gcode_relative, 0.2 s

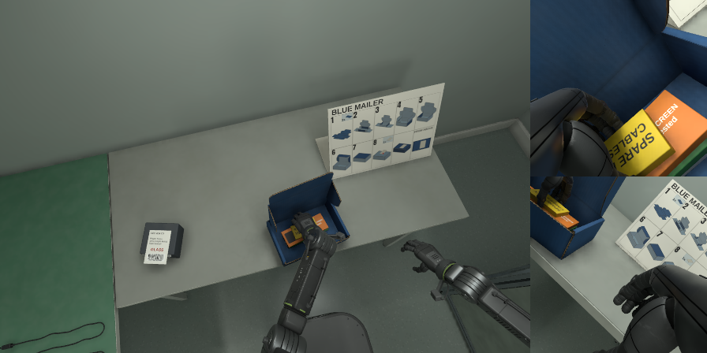R 346 -261 911, 9 14 -99, 97 21 12, 51, tips 13 7 105, 18 71 105, 4 71 105, -10 71 102, -23 74 91. L 531 25 850, 2 1 -100, -99 -15 -2, 49, tips 12 -5 104, 17 -66 105, 3 -67 105, -11 -66 102, -23 -62 92. Base. Camera 274 190 1947, 40 -5 -92, -20 -98 -3

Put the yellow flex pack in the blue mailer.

T1 G91 G1 X35.7 Y28.3 Z25.6 A1.0 B-0.9 C0.5 S46.8
T1 M100 (thumb) 0.1 2.1 0.1
T1 M100 (index) -0.2 -2.5 0.0
T1 M100 (middle) 0.0 -0.9 0.0
T1 M100 (ring) 0.0 -1.1 0.0
T2 G91 G1 X0.3 Y0.1 Z-0.2 A0.0 B0.0 C0.0 S54.4
T2 M100 (thumb) 0.3 4.2 0.0
T2 M100 (index) 0.0 -5.4 0.0
T2 M100 (middle) 0.0 -4.4 0.0
T2 M100 (ring) 0.0 -4.7 0.0
T2 M100 (little) 0.0 -6.7 0.0
